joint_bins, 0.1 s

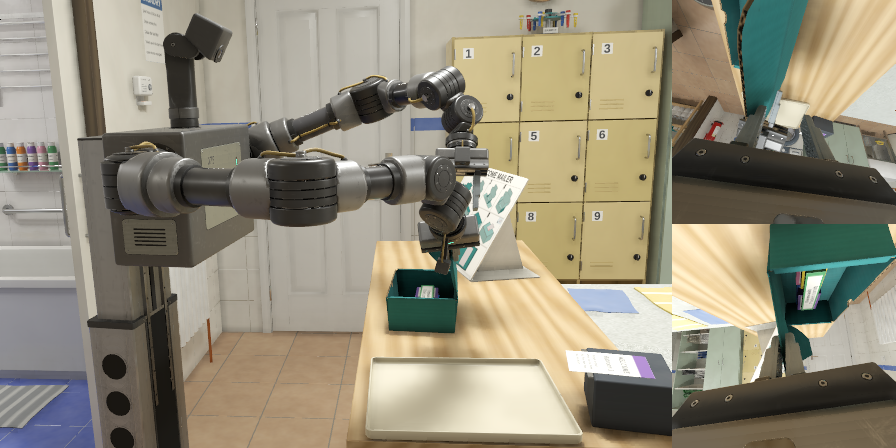R joints 91 25 -91 79 -44 27 57, 628 -21 158, 3 77 -63, -99 -8 -14, 7. L joints 112 12 -105 62 -63 41 67, 645 43 253, 1 -50 -87, 100 6 -3, 49. Torso joints 754. Base. Camera 664 -1234 472, -22 96 -20, 98 22 -3

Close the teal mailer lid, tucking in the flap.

128 128 128 128 128 128 128 15 126 126 126 126 126 135 124 115 128 128 128 128
